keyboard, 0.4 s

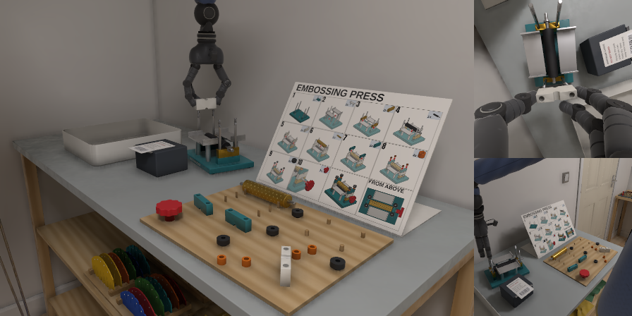R -99 199 1299, -2 100 -1, -95 -2 -31, 50, tips 0 -38 176, 15 47 179, -15 23 175. Base. Camera 389, 0 29 96, 100 0 0

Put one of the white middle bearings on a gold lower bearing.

> d1 f8 s2 x15
